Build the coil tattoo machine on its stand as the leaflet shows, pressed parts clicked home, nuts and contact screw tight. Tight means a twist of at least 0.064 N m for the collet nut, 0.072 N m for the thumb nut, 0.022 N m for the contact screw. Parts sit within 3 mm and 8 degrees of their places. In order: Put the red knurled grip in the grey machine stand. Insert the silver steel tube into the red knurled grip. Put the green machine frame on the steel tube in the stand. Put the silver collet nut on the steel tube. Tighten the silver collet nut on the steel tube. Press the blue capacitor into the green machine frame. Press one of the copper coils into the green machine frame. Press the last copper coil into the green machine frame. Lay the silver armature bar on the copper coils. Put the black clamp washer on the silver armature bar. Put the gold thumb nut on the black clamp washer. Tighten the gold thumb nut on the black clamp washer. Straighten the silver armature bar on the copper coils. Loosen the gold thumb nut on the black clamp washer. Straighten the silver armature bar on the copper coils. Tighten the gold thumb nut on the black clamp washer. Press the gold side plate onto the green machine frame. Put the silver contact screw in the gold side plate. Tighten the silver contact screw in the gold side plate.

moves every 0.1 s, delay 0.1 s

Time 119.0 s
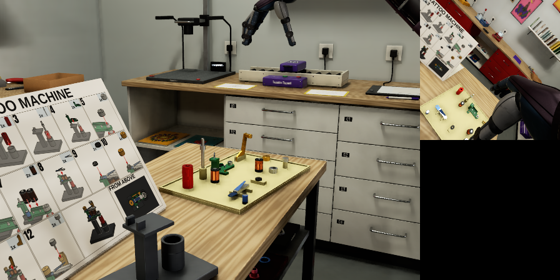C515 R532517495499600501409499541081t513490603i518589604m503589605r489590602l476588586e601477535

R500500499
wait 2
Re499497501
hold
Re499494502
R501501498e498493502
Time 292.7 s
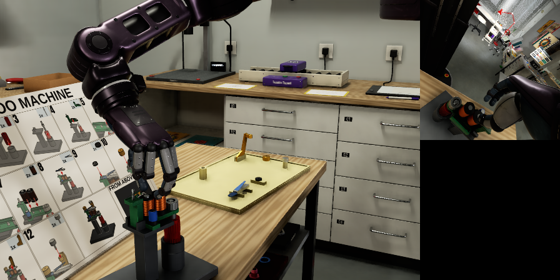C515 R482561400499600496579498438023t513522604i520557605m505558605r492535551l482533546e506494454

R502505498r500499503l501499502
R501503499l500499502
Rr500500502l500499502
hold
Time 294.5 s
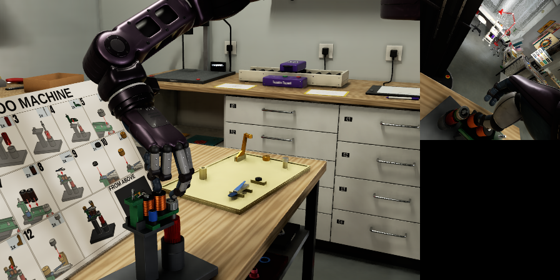C515 R486562403499600496579498438025t513520605i520558605m505558605r492534555l482533550e506493462

hold
R501502499
R501493500
R501484502
R502483505t500505499i500498499m500497499r500500499
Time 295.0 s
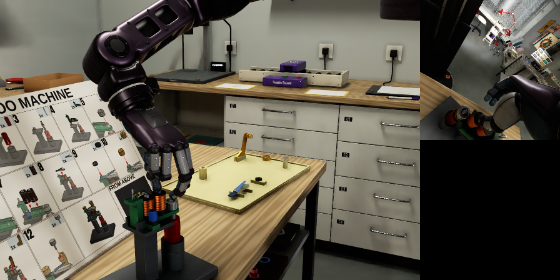C515 R486561403499600496579498438025t513521604i520558605m505558605r492534555l482533550e505492463

R505491510t501510498i499495499m500495498r500500497l500500498
R508500521t500498500i500501500m500501500r500500501l500500501
R512506532t500496501i500502501r500500501l500500501e503498534
R516511542e506499542
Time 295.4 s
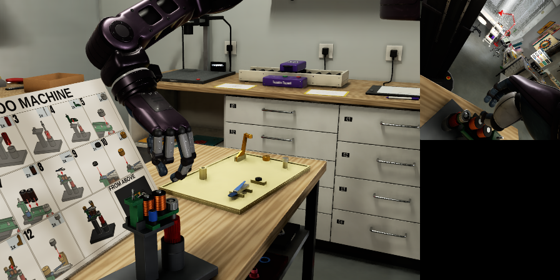C515 R488558410499600496579498438018t513525603i519556604m505556604r492534555l482532549e505490473

R519514548m500501501e510500545
R521516551501499499500
R521516551
R521518550
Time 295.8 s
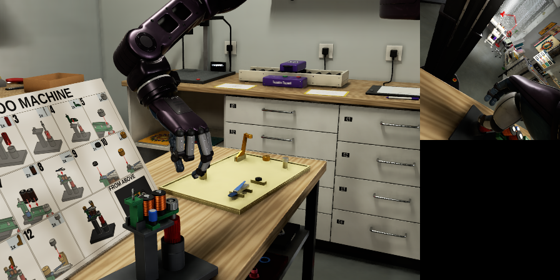C515 R495564430499600496579498439025t513521604i520558605m505558605r492534555l482533550e511491492

R521518550
R521519550e520501535
R519519550501499500500
R518518549
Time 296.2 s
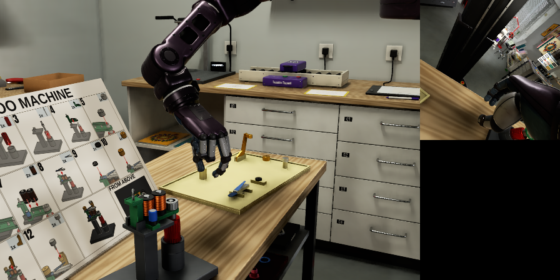C515 R504572450500600496579498439025t513521604i520558605m505558605r492534555l482533550e520492506

R519518550502499499500
R521519550
R522520549e523500522
R522520547
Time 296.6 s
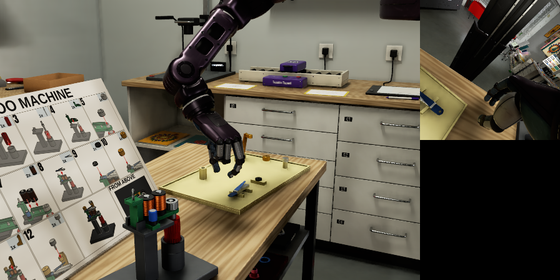C515 R512580471501600498580498440025t513521604i520558605m505558605r492534555l482533550e529493517

R520519545501500500500
R514517535
R509513524
R505507511
